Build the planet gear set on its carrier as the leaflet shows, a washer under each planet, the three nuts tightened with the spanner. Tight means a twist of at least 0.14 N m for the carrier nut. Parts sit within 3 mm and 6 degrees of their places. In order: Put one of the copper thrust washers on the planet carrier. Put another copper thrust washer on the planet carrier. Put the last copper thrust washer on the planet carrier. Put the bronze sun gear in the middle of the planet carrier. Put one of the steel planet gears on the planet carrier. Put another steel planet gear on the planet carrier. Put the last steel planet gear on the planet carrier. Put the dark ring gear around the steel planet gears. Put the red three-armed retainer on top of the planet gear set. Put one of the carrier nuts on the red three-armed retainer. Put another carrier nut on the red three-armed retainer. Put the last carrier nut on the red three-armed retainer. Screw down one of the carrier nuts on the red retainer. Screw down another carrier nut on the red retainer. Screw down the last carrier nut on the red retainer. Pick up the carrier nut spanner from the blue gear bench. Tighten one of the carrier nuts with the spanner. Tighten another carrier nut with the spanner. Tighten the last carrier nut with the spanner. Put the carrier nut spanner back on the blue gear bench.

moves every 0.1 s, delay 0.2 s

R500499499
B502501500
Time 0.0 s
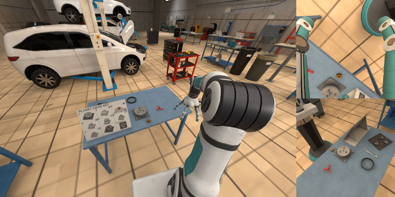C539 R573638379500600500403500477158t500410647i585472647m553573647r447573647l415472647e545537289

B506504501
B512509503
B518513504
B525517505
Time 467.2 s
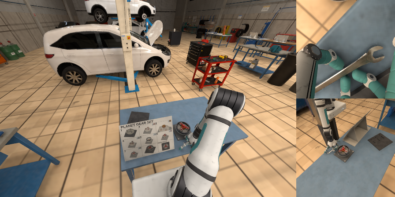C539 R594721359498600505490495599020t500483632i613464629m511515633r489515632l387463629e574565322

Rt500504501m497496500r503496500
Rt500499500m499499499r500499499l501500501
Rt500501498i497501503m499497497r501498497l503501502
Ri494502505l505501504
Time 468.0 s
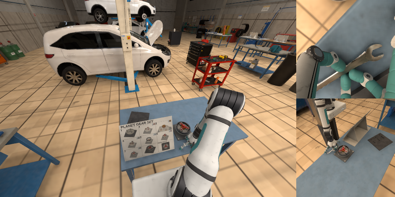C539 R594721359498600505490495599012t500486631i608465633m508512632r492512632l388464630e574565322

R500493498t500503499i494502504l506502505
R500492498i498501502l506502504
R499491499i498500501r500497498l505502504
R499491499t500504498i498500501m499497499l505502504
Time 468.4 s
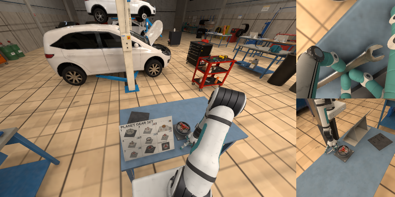C539 R594719358498600505490495599012t500487632i602467638m508512632r492512633l395466636e573563321

R499493499t500505497i499500500m499496499r501496498l504501503
Rt500505496i497501502m499496498r501496497l506502504
Rt500506495i495502503r502495497
Rt500507495i493502504m499495498l505502503
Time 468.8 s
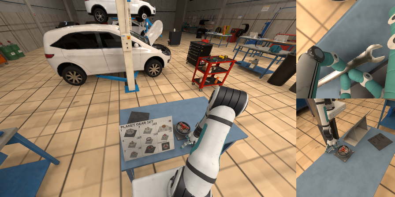C539 R594716359498600505490495599011t500487633i601467639m507511632r492511633l400468639e573561320

Rt500507494i494502503l505501503
R500494500i494502503l505501502
R500485502
R500478505499497500500i497501502m500496498l503501501
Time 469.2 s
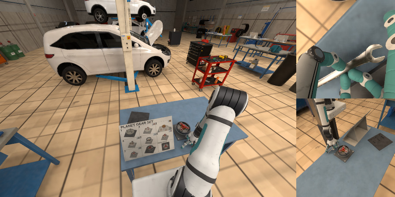C539 R594716359498600505490495599010t500486633i593470643m507511632r492511632l407470643e572561319

R500475508497492500500
R502474513495488500500
R503473518494486499500
R503475522494485499500
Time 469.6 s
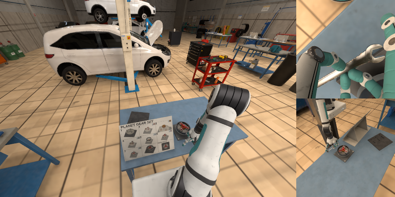C539 R594707362497600502482498598010t500487633i590471645m507511632r492511632l410470644e569557317

R502480526495485499500
R502487530495485499500
R503493532494485499500t500508493i499500500m501496499r501496497l501501501
R504496533494485499500
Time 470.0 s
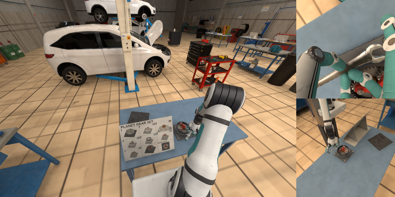C539 R596697372500600493460506591010t500487633i590471645m507511632r492510632l410470644e566556318

R503496532495486498500
R501495530496487498500
R501494528497488498500
R501494522498491498500
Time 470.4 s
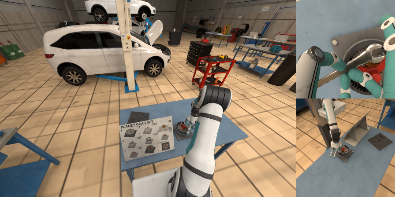C539 R597696386504599484441515579010t500487633i589471645m507511632r492510632l411471645e565563326

R500495514499494499500
R500496507499497499500
R500498502500499499500
Rm502495499
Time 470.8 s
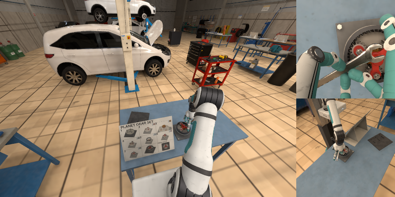C539 R598694395508598482432519571010t500487633i589471645m507511632r492510632l411471645e564569331

hold
hold
R508502504
R517505509500499500500t500509492r500496498
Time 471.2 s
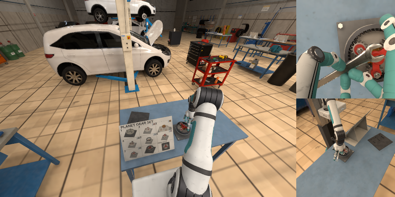C539 R598694396509598482432519571010t500487633i589471645m507511633r492510632l411471645e563569332

R520509509
R517511507
R509512503
R502512500
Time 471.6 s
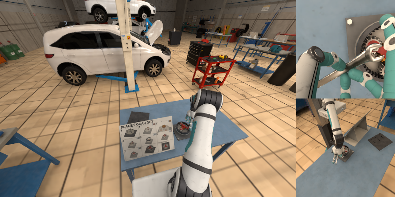C539 R605697399509598482431519570010t500487633i589471645m507511633r492511632l411471645e566574334

R499509499
R499505499
R500502499
hold
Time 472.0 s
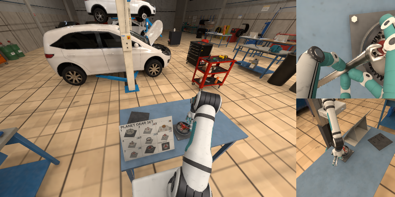C539 R606702400509598482431519570010t500487633i589471645m507511633r492511632l411471645e568578336

hold
hold
R499498499500499500500
R498498498500498500500
R497498498
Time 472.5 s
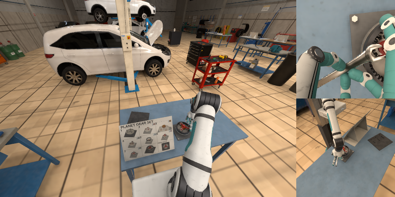C539 R606702400509598482431519570010t500487633i589471645m507511633r492511633l411471645e568579337

hold
R499499497500501500500
R500499496500503500500
R501499495501505500500r499496498
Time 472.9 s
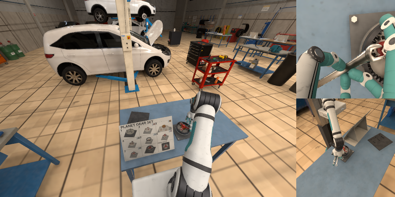C539 R606702400509598482430519569010t500487633i589471645m507511633r492511633l411471645e568578337

R502499495500507500500
R502498495500509500500
R502498494500510500500
R501498494500509500500
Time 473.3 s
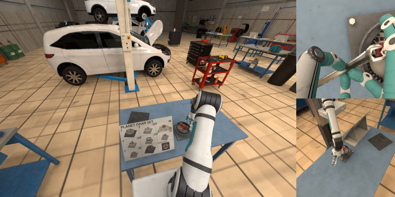C539 R606702398508598481435519574010t500487633i589471645m507511633r492510633l411471645e569578336

R500499494500507500500
R499499496500504500500
hold
hold
